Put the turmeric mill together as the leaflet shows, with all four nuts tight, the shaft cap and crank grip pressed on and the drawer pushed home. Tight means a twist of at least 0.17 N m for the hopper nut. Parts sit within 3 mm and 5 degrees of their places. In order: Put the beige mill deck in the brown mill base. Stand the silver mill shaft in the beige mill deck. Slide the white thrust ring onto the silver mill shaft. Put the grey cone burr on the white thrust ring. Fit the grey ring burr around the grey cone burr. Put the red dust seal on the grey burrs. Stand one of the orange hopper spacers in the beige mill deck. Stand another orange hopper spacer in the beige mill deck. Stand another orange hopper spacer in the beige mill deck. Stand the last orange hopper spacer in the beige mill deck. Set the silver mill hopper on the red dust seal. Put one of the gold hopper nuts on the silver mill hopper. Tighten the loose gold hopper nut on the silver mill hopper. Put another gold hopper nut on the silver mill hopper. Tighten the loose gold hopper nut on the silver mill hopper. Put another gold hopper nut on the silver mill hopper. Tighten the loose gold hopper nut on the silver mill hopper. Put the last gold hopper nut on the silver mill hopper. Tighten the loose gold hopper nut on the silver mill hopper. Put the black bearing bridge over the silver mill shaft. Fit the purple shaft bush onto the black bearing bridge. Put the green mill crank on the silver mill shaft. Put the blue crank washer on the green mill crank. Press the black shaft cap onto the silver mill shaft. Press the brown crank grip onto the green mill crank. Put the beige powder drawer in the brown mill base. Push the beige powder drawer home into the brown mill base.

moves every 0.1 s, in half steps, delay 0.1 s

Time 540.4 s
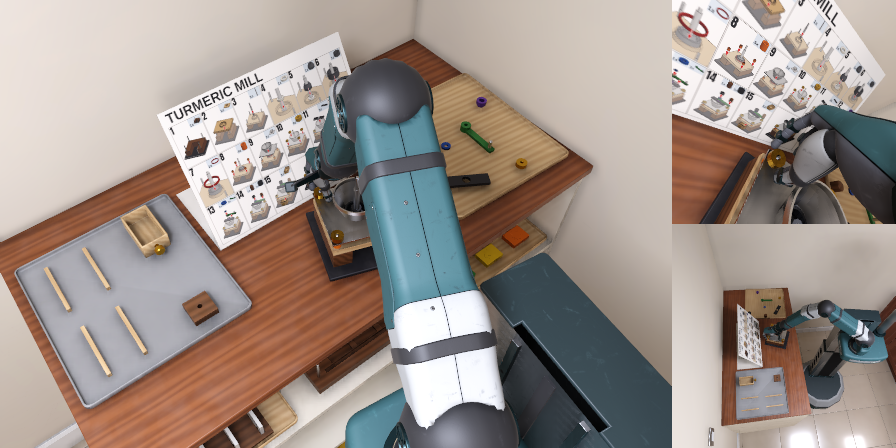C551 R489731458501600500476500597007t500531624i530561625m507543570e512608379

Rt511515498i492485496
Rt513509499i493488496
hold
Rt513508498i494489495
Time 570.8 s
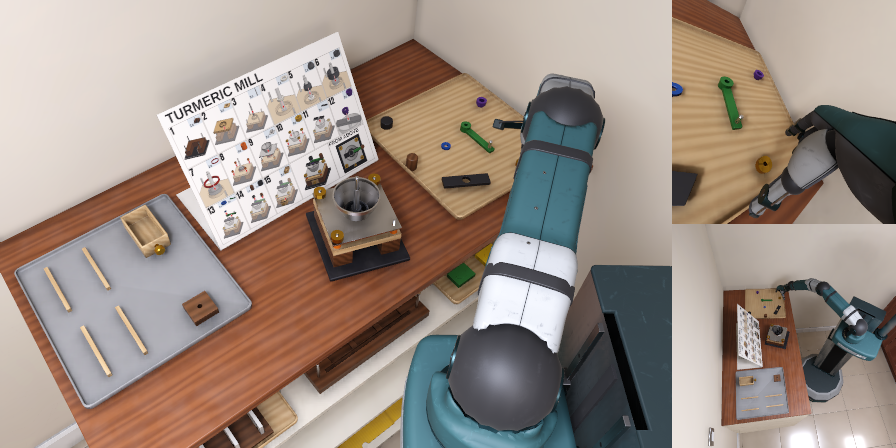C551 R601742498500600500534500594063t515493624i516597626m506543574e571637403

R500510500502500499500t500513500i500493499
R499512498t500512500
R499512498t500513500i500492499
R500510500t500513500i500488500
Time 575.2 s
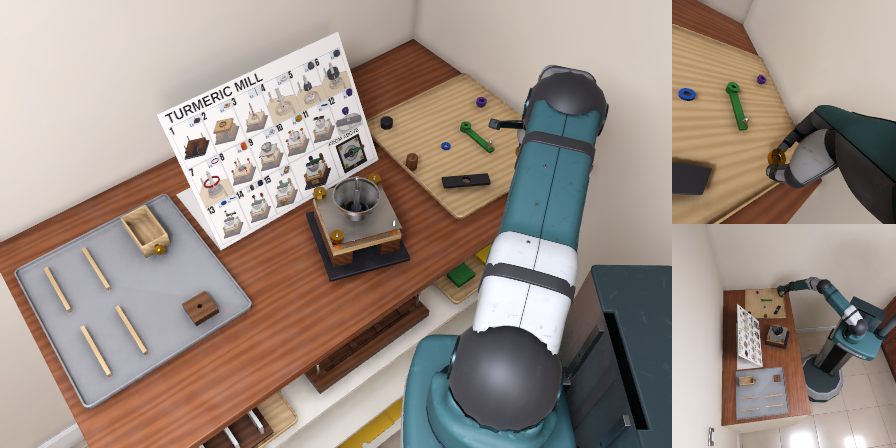C551 R595737492500600500532500595011t515529624i515565625m507544567e569625401

R430468439498492501500t501506499i501493499
R430468439498492501500t500507498m500500499
R428466440498490501500t500508498i501492498m500500498
R428466440498490501500t500509498i501491497m500500497
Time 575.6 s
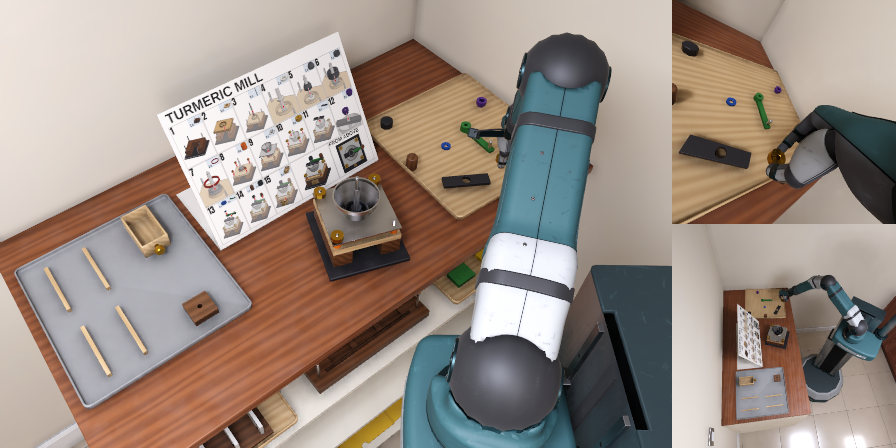C551 R581730479500600500526500597010t515529624i515564626m507544566e562609396

R425468439498490501500t501509498i501490497
R424470442498488501500m500501498
R422474442498488501500i501492498
R421480443498486501500
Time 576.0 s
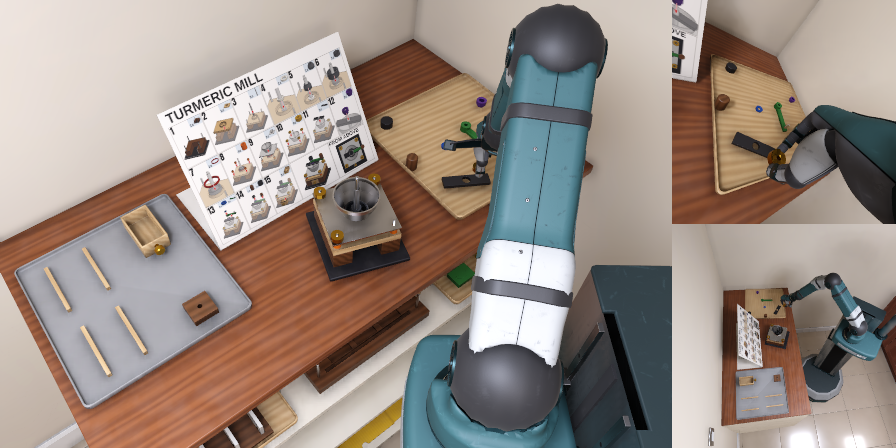C551 R565723467500600500518500598010t515529624i515563625m507545563e555597389

R419486444498486501500
R417490445498484501500
R414490444498484501500
R417490445498484501500
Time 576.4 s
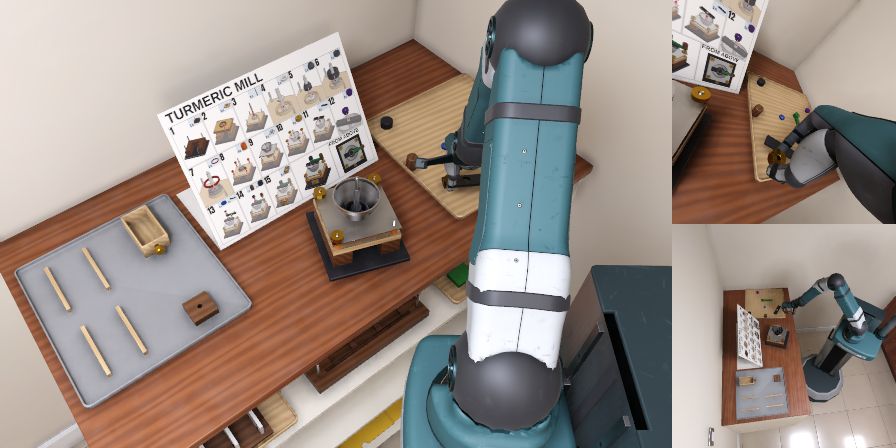C551 R548720454500600500506500600010t515529624i515564625m507545563e547590384

R421490448500484500500
R428494453500484500500
R435498459498486501500
R443504466498488501500
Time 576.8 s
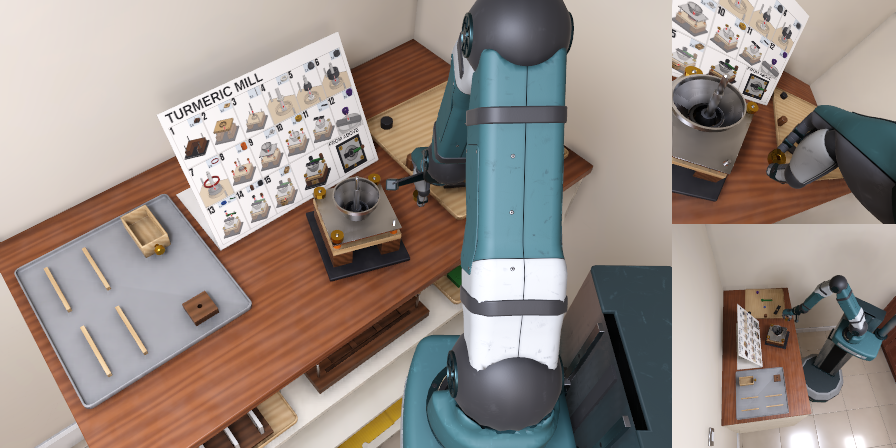C551 R534719444500600500495500600010t515529624i515564625m507545563e540586380

R451514473500488500500t501508498m500500499
R463522483500492500500t501505499i501495499m500499500
R476526492498496501500t501504499i501496499m500499502
R487524495m500499503
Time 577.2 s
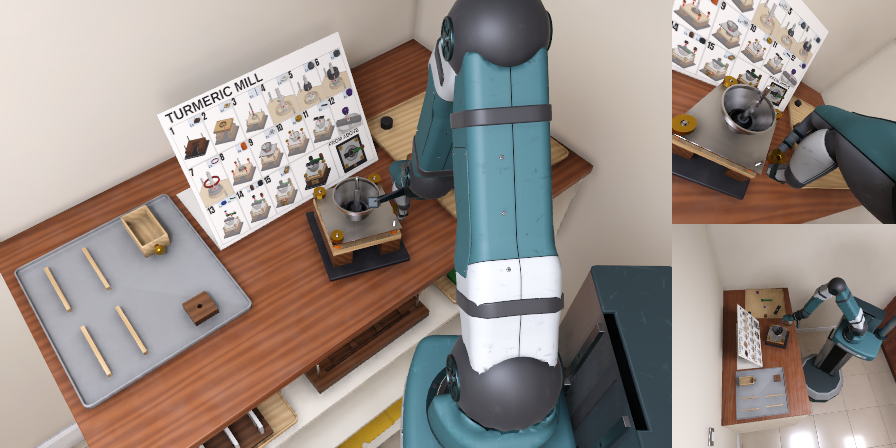C551 R526723440500600499489501599010t515529624i515564626m507544563e537588381

R494518496t501504499m500500503
R497510499m500500503
hold
R500500500502500499500
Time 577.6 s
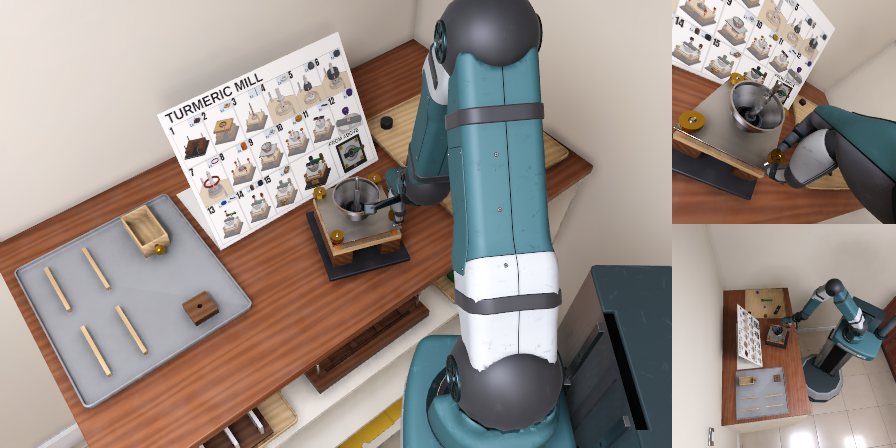C551 R526726440500600499489501599010t516529624i516564625m507544567e536590383

hold
R499500498500500500500
hold
hold
R501500502
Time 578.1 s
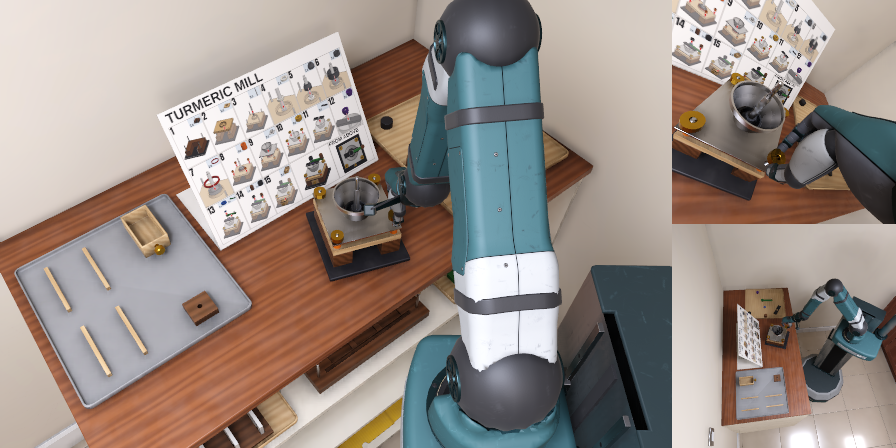C551 R525726440500600500488500599010t516529624i516564625m507544567e536590383

R501502502
R500504500
R499504498
R499504498
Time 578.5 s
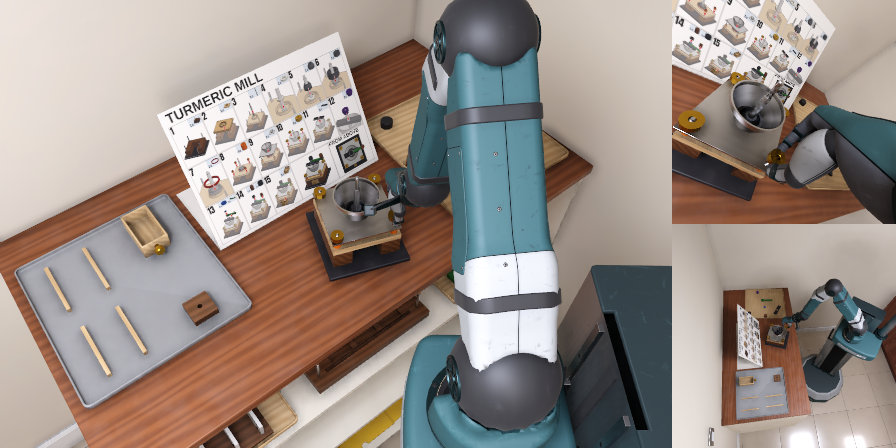C551 R525726440500600500488500599010t516529624i516564625m507544567e536590384

R500504500
hold
hold
R500502500
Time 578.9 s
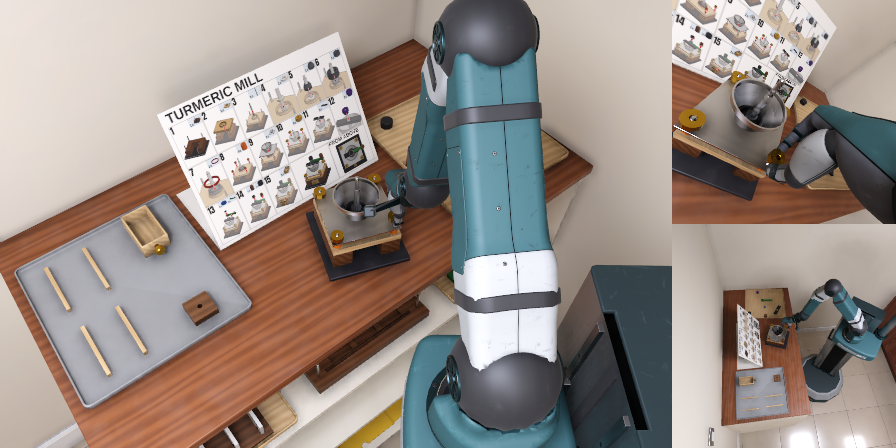C551 R525727440500600500488500599010t516529624i516564625m507544567e536591384

hold
R500504500
hold
R500502500
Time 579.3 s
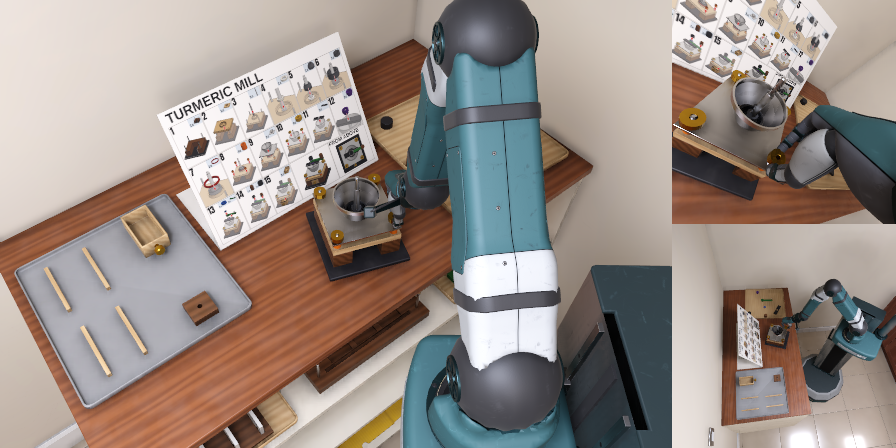C551 R525728440500600500488500599010t516529624i516564625m507544567e536591385

R500502500
R500504500
hold
R500504500
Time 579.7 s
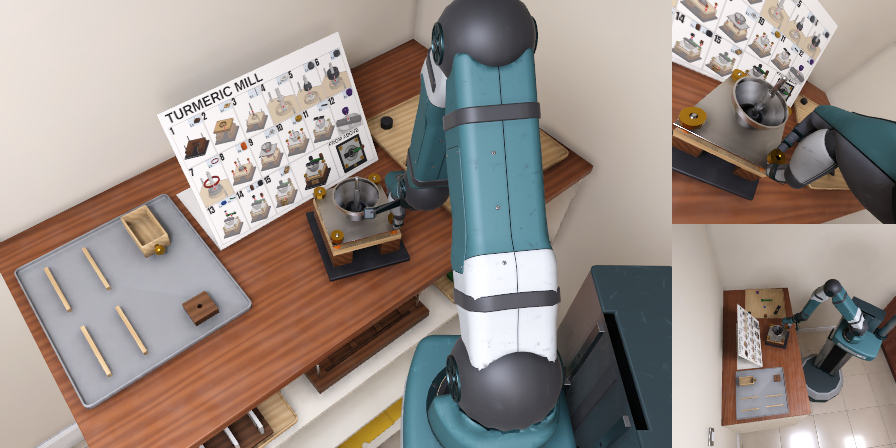C551 R526728440500600500488500599010t516528624i516564625m507544567e536592385

hold
R498504501
R497504499
R499504498
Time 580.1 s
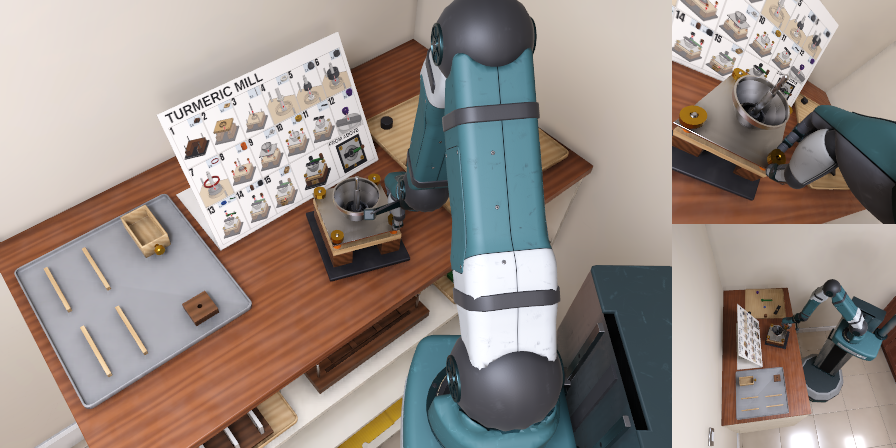C551 R525729440500600500488500599010t515528624i516564625m507544567e536592386

R500504500
R500504500
R500504500
Rt501505499i500496499
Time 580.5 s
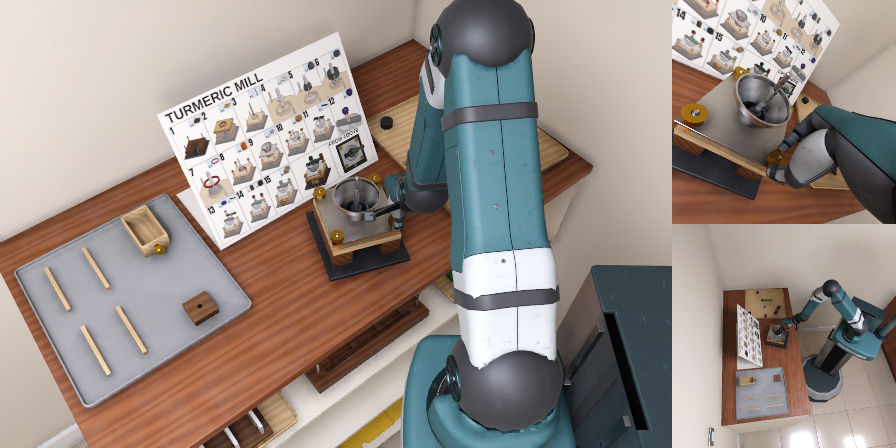C551 R525730440500600500488500599010t515528624i516564625m507544567e536593386

R498502501
R500500500
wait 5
Rt501506499i501495499
Rt501507499i501494499m500500499
hold
Rm500500498
hold
hold
Rt500508498i501493498m500500502
Rt500496500i500504500m500500503
Rt498495500i501505500m500500504
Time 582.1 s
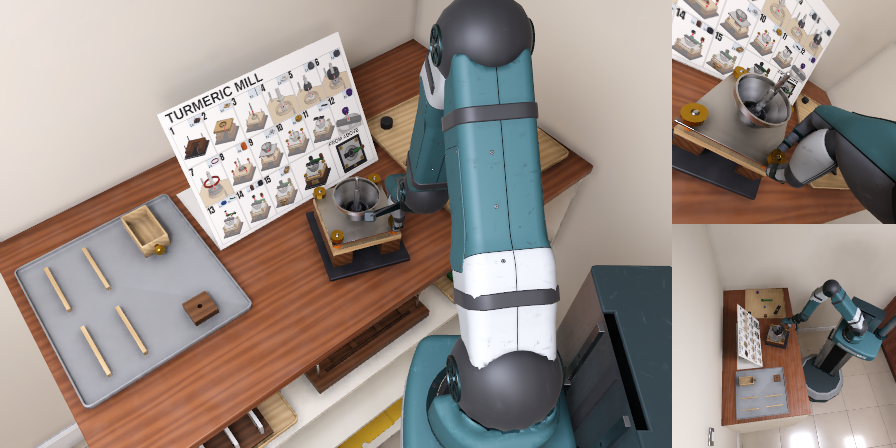C551 R525730440500600500488500599010t515528624i515564625m507544567e536593386

Rt493497500i506503500m500500503
Rt488501500i512499500m500500503
Rt485506500i514494500
Rt490508500i510493500m500500502
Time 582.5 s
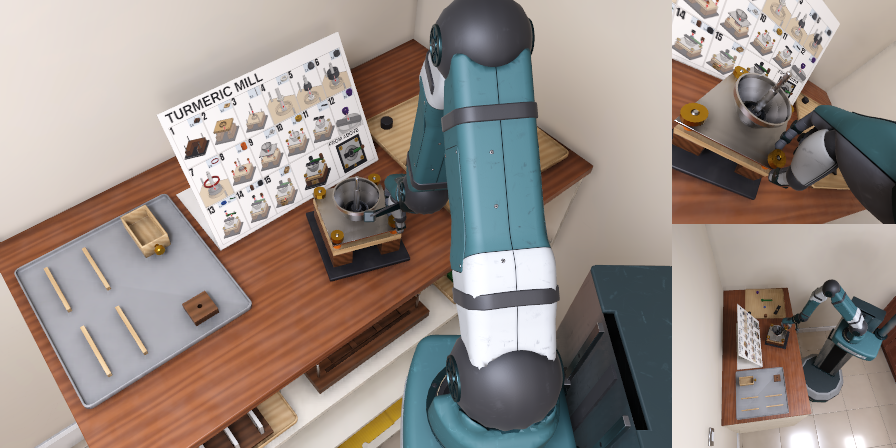C551 R525730440500600500488500599013t504527625i527565626m507544571e536593386

Rt498510500i502490499
Rt508514499i495487497
Rt512515498i492485495m500500501
Rt513509499i493489496
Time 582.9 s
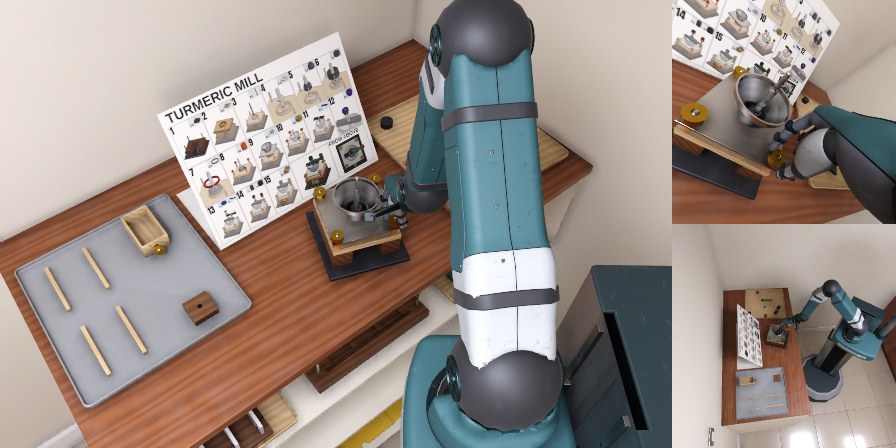C551 R525730440500600500488500599000t502535625i529557625m507544572e536593386

hold
Rt513509498i494490496
Rt513511497m500500501
Rt513512496i494489495
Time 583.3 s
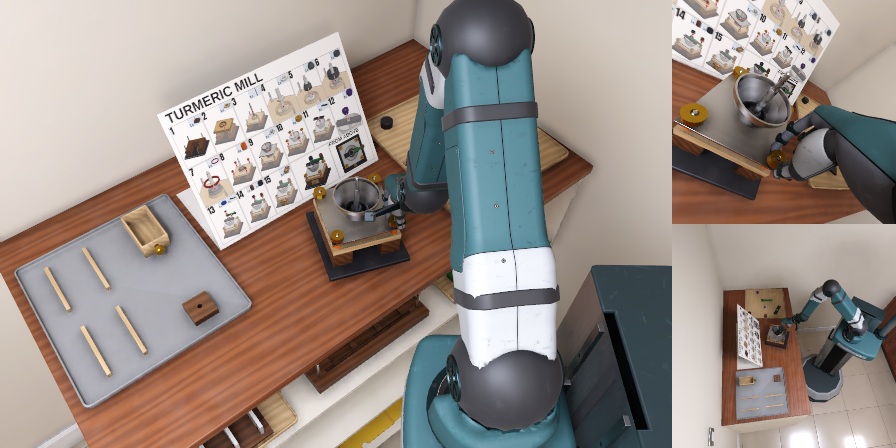C551 R525730440500600500488500599004t506532625i525560626m507544573e536593386

R500500500t512513495i494488495
Rt512514495
Ri496486495
Rt509516495
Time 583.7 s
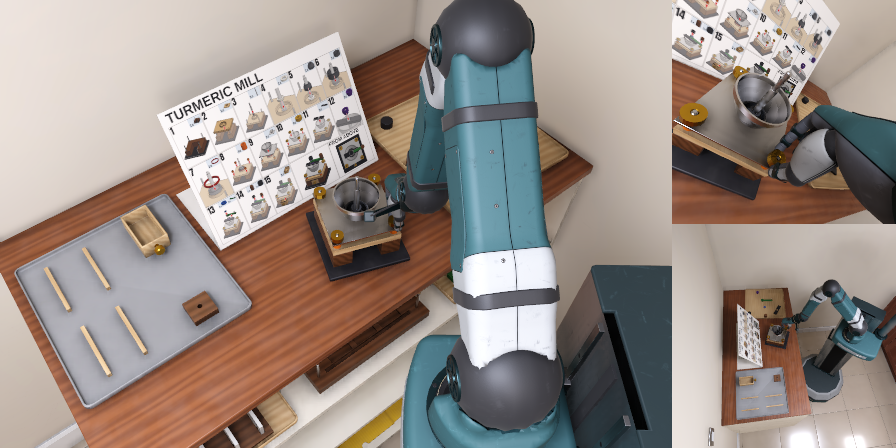C551 R526730440500600500488500599008t514530625i517562626m507544573e536593387

Rt503498499i497503500
Rt501495499i499506500
hold
Rt496497500i504504500
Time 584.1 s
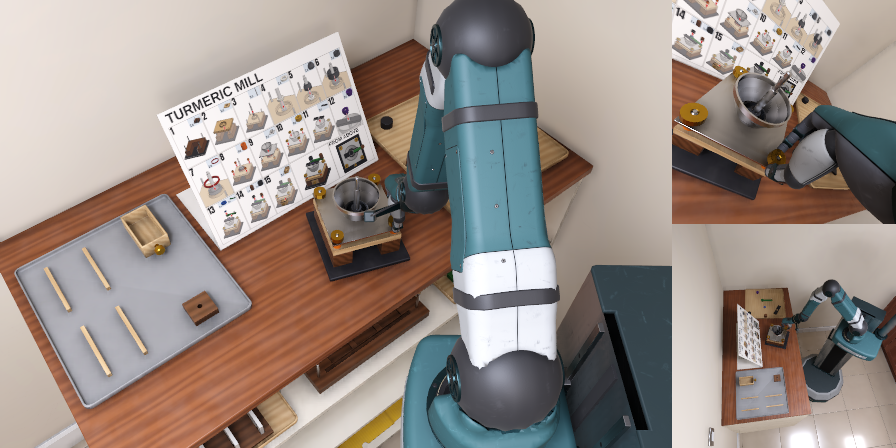C551 R525730440500600500488500599014t517526624i515566626m507544573e536593386

Rt489500500i510500500
Rt484505500i515495500
Rt485507500i513493500
Rt494509500i506491499
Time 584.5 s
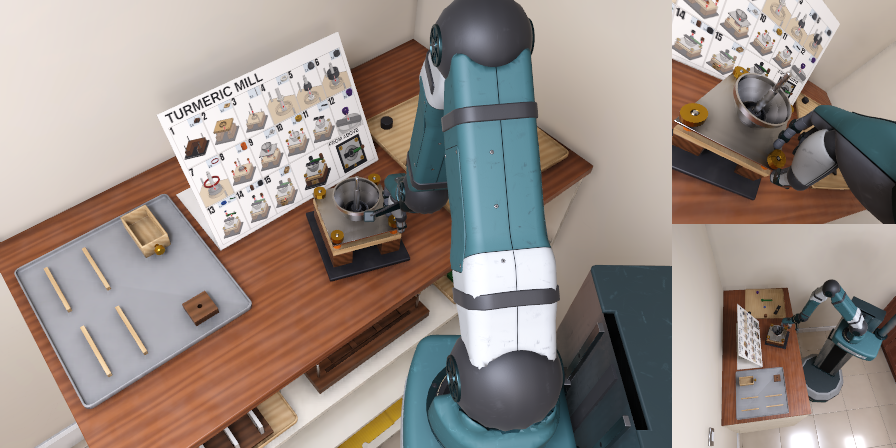C551 R525730440500600500488500599011t502528624i529564626m507544573e536593386

Rt504513500i497488498
Rt511516499i492485496
Rt514510499
Ri494490496
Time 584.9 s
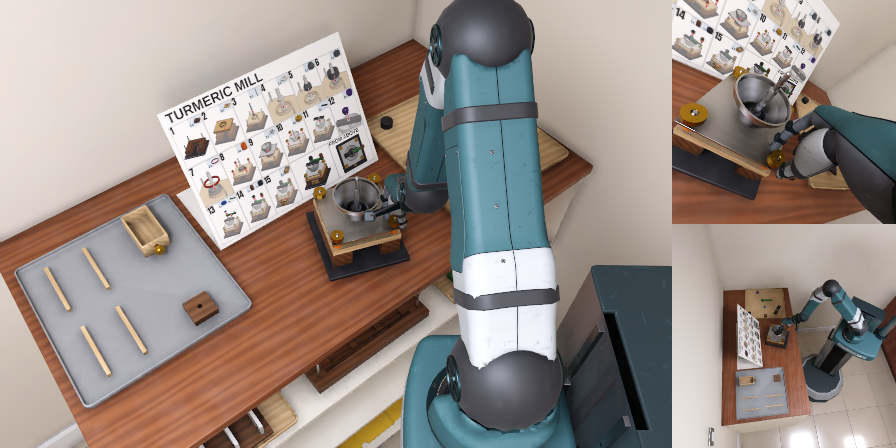C551 R525730440500600500488500599001t503535625i528558626m507544573e536593386

Rt513509498
Rt512510497i494489495
Rt513512496i494489495
Rt513513496i494488495
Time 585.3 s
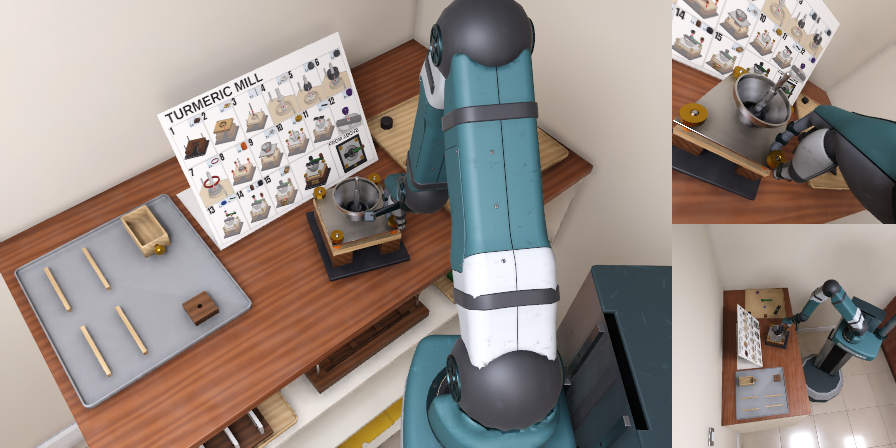C551 R525730440500600500488500599005t506532625i524560626m507544573e536593386

Rt513514495i494488495
Rt512515495
Rt511517495i497486495
Rt504500500i497502500
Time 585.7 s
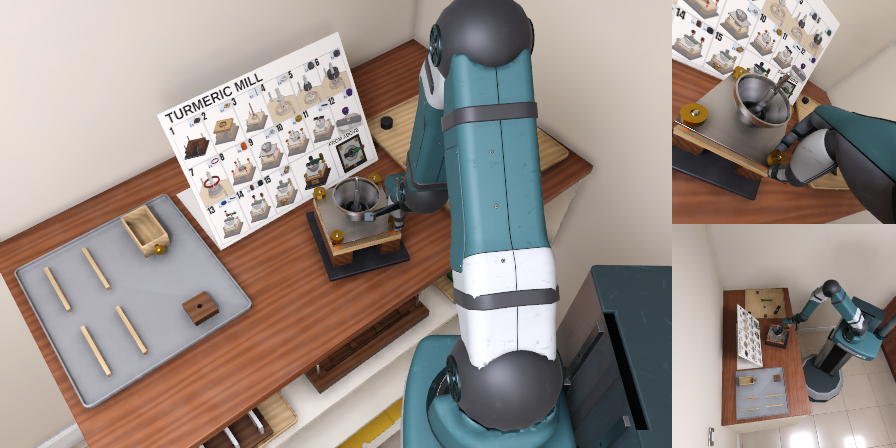C551 R525730440500600500488500599009t515529625i516562626m507544573e536593386

Rt502497499i498504500
Rt501496499i499506500
Rt498497500i501504500
Rt492499500i508502500
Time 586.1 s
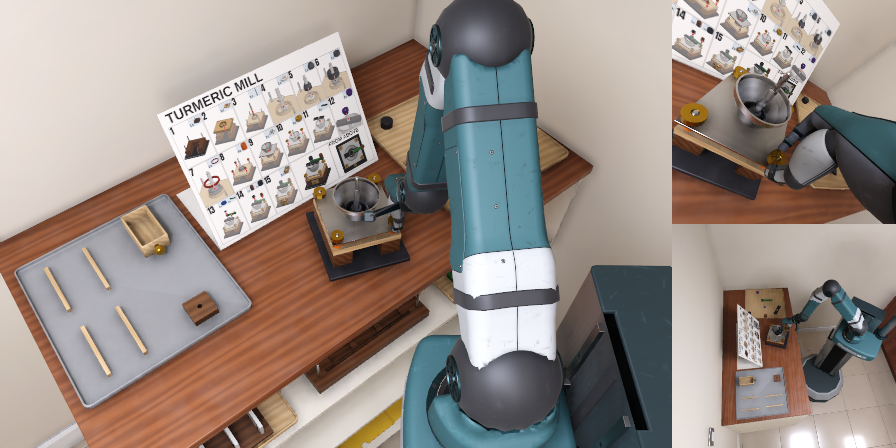C551 R525730440500600500488500599015t517525624i515567626m507544573e536593386

Rt485503500i513497500
Rt484507500i515493500
Rt490508500i509492500
Rt501511500i501489499
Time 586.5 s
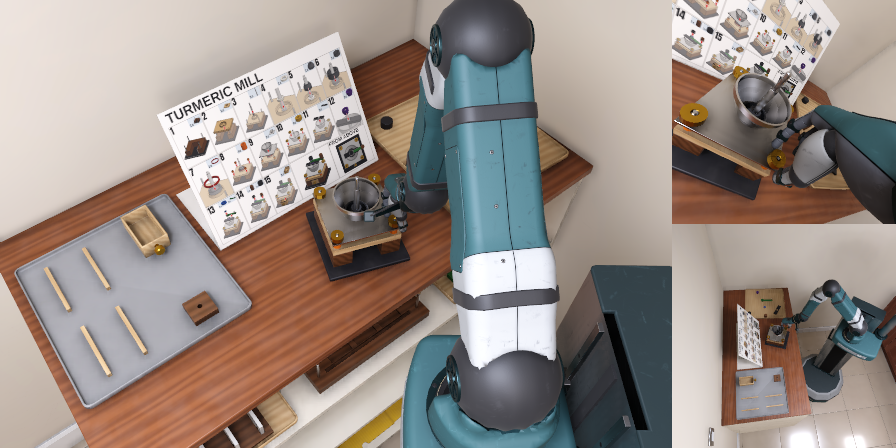C551 R525730440500600500488500599008t500530625i531562626m507544573e536593386

Rt509514498i494486496
Rt512515498i492485495
Rt513509499i494490496
Rt513508499i494490496
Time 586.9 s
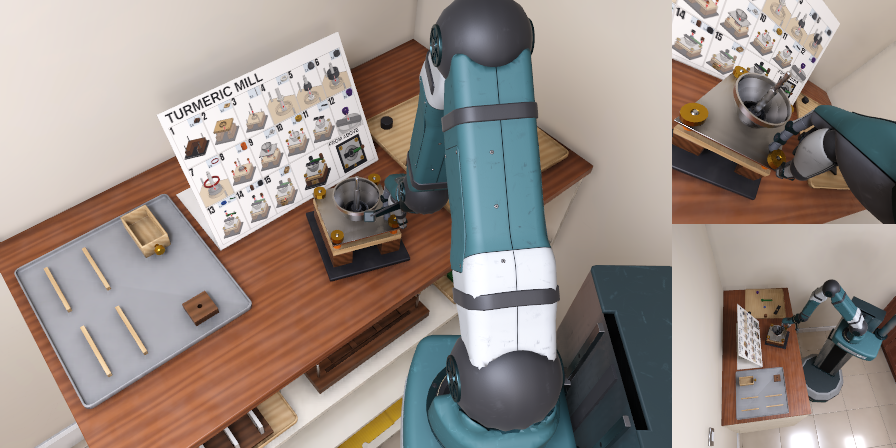C551 R525730440500600500488500599001t503535625i528557625m507544573e536593387

Rt513509498i494490496
Rt513511497i493489495
Rt513512496
Rt513513495i494488494
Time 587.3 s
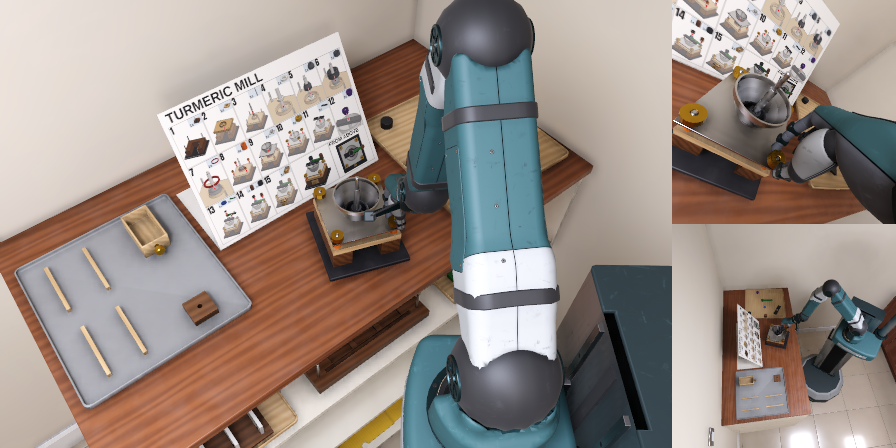C551 R525730440500600500488500599006t508531625i523560626m507544573e536593386

Rt512515495i495487495
hold
Rt508517495
Rt503498499i499503500
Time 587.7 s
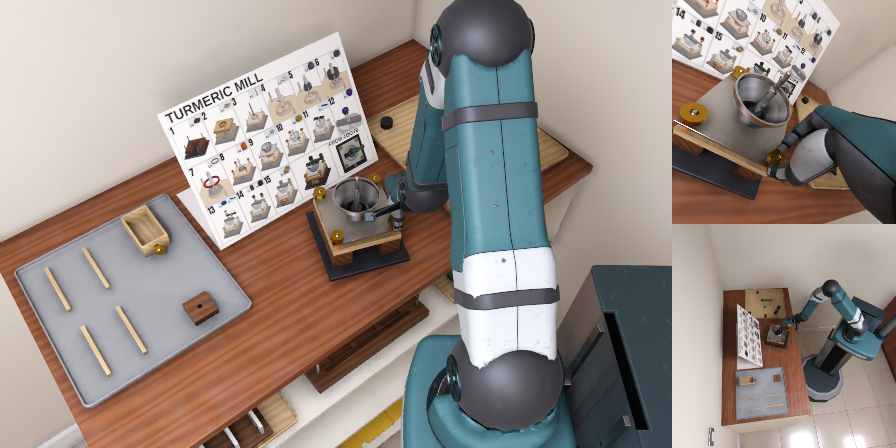C551 R526730440500600500488500599008t516529625i516562626m507544573e536593387

Rt502495499i499506500
Rt500495500
Rt494497500i504504500
Rt487501500i511499500
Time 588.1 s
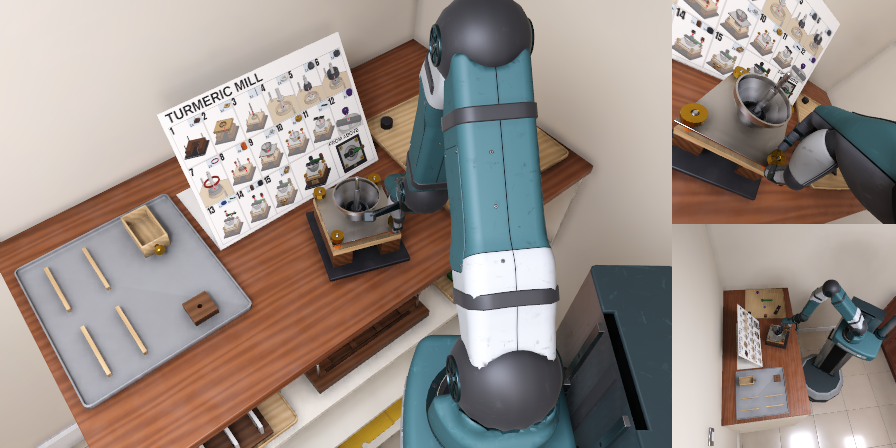C551 R525730440500600500488500599016t516525625i516568626m507544573e536593386

Rt484506500i515495500
Rt487508500i512492500
Rt496510500i504491499
Rt506513499i496487497
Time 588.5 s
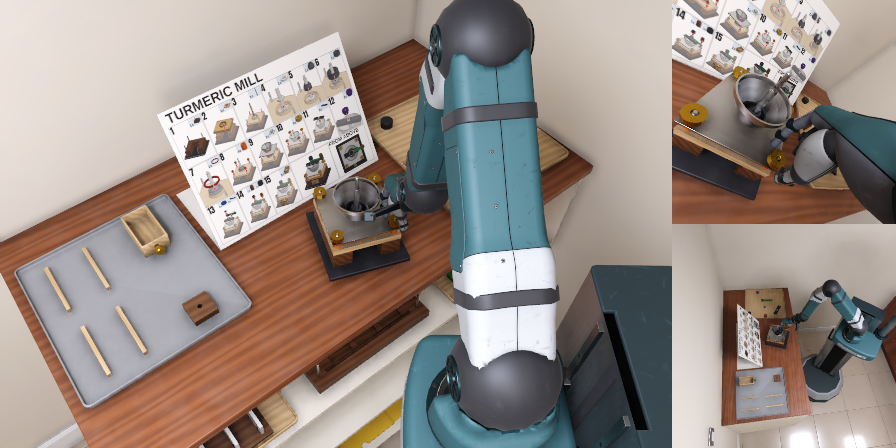C551 R525730440500600500488500599006t499531625i531561626m507544573e536593386

Rt512516498i492485496
Rt514510499i494489497
hold
Rt513509498i494490495
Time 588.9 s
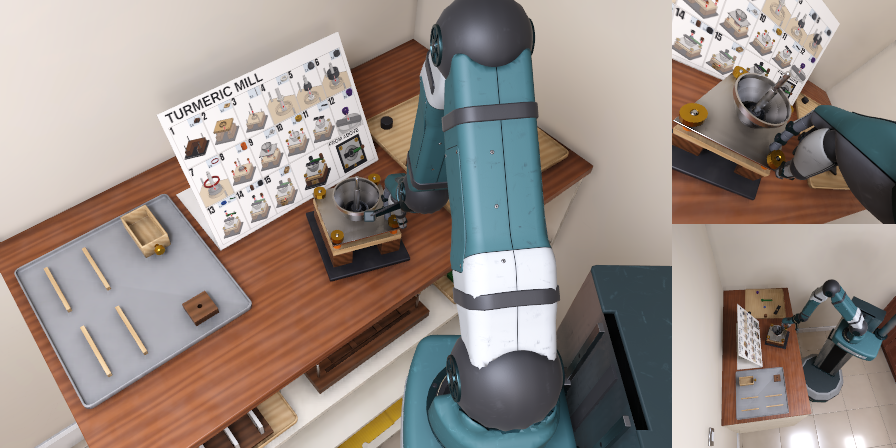C551 R526730440500600500488500599002t504534625i527558626m507544573e536593386

Rt513510497i494489495
Rt513511496i493489495
Rt513513496i494488495
Rt513514495
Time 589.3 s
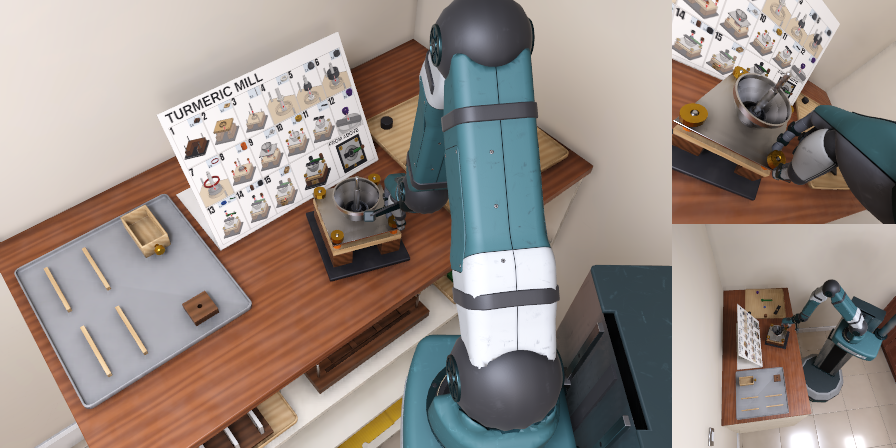C551 R525730440500600500488500599007t508530625i521561626m507544573e536593386

Rt512516495i496487495
Rt511517495
Rt506499500i497502500
Rt504496500i499505500
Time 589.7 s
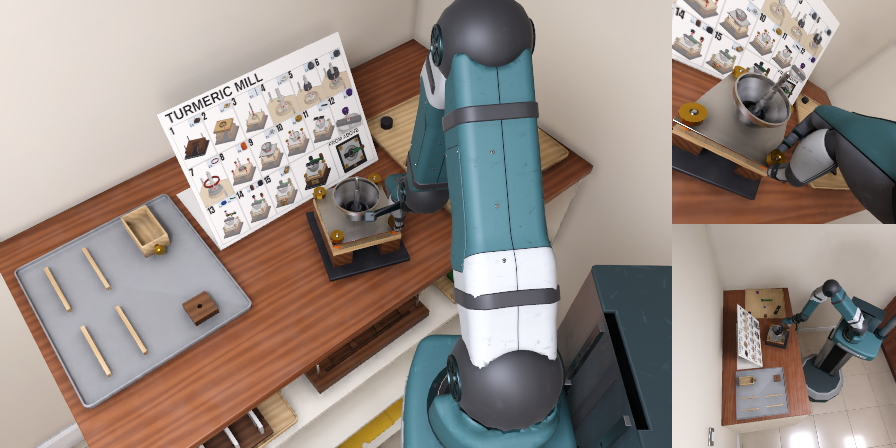C551 R526730440500600500488500599009t515529625i515563626m507544573e536593387

Rt502495499i499505500
Rt498497500i502504500
R500500500t491500500i509501500
Rt485504500i514496500
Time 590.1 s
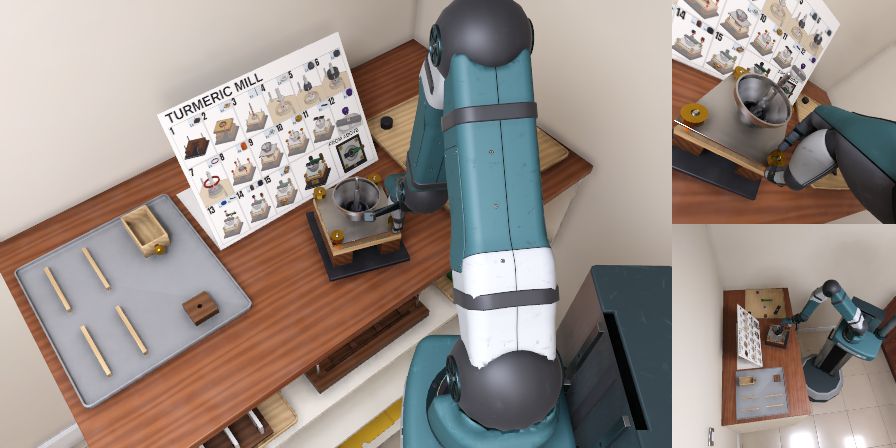C551 R525730440500600500488500599016t514524625i518568626m507544573e536593386

Rt484507500i514493500
Rt492509500i508492500
Rt502512499i499489498
Rt510515498i493485496
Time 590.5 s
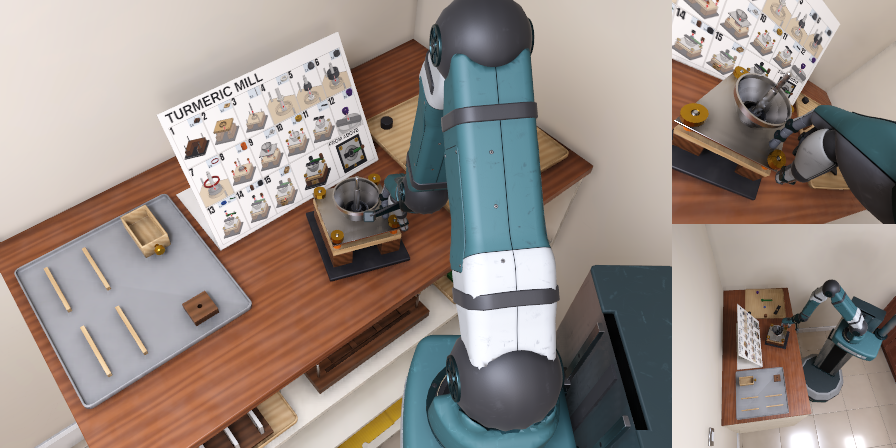C551 R525730440500600500488500599003t501533625i530559626m507544573e536593386

Rt512514498i492485495
Rt512509499i494490497
Rt513509499
Rt513509497i494490495
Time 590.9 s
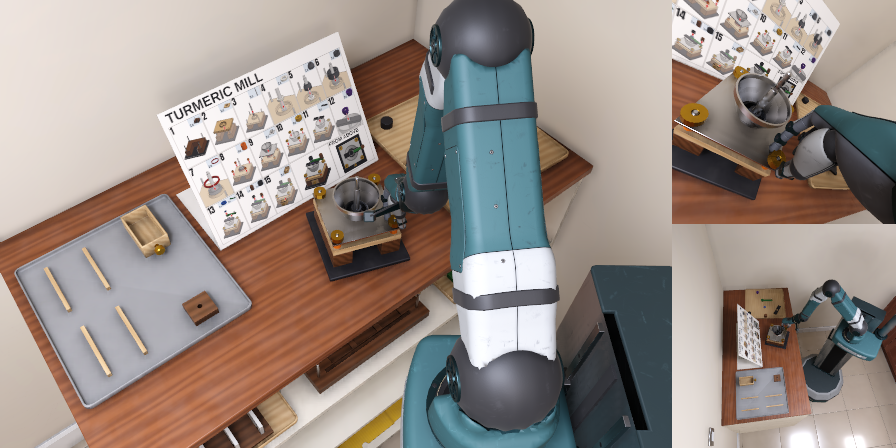C551 R525730440500600500488500599002t504534625i527558626m507544573e536593386

Rt513511497i494489495
Rt513512496i493489495
Rt513514496i494488495
Rt513515495i495487495
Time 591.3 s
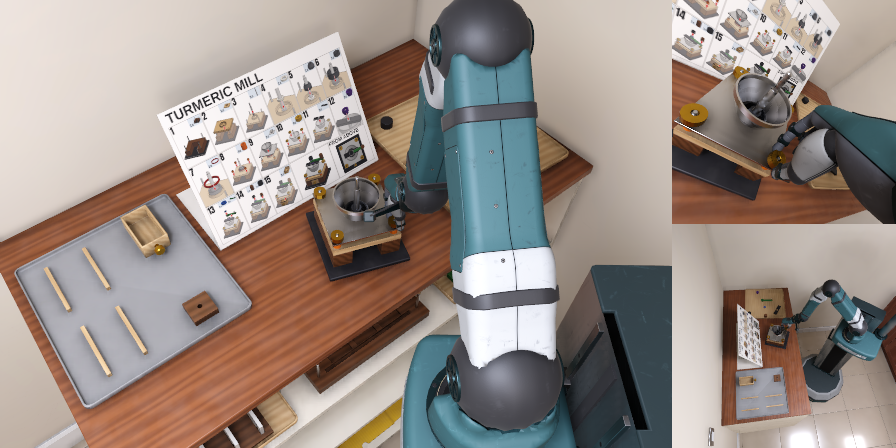C551 R525730440500600500488500599008t509530625i520561626m507544573e536593387

hold
Rt509517494
Rt503498499i499504500
Rt501495499i499506500
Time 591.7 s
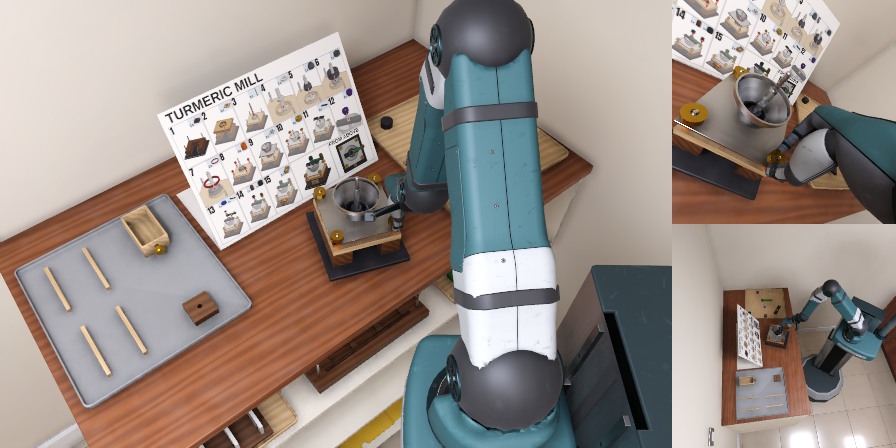C551 R525730440500600500488500599010t517529625i515563626m507544573e536593387

Rt499495500i500506500
Rt493498500i506503500
Rt486502500i512498500
Rt483507500i515494500
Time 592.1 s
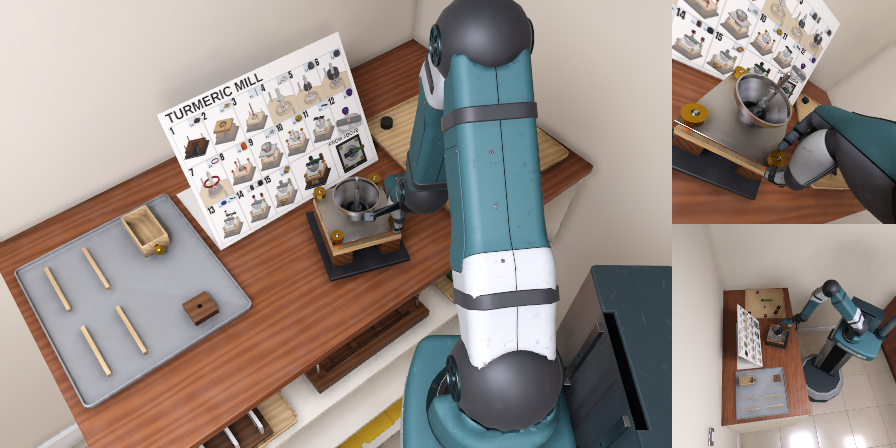C551 R525730440500600500488500599016t511525625i521567626m507544573e536593386

Rt488508500i511492500
Rt498511500i503490499
Rt508514499i495487497
Rt512515498i492485495
